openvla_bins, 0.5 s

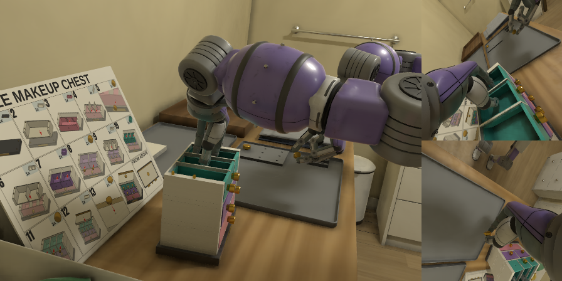R 198 30 929, -82 47 32, 38 87 -30, 4, tips 16 33 124, 16 58 126, 6 44 66, -10 42 59. L -7 40 789, -20 92 34, -22 29 -93, 24, tips 15 -27 124, 21 -66 125, 4 -66 125, -13 -67 122. Base. Camera 426, 9 -94 -32

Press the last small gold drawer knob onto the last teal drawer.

119 130 116 143 101 134 0 128 128 128 128 128 128 128 128 128 128 128 128 128 128 128 128 128 128 64 128 128 128 128 128 128 128 128 128 128 128 128 128 128 128
